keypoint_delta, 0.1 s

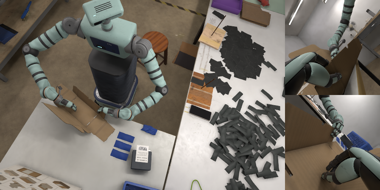R -359 1222 431, 25 96 -13, 87 -29 -41, 7, tips 17 27 105, 18 47 105, 3 48 105. L -175 1201 410, -67 74 9, 74 67 -7, 0, tips 20 -36 103, 17 -48 104, 4 -46 104. Base. Camera 1992, 9 91 41, 100 -10 0

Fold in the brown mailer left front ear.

R499501500506498498497501502t497505498i500500499m500500501 L501502512499500494499500493t496497499i500504499m500499501 B500500500
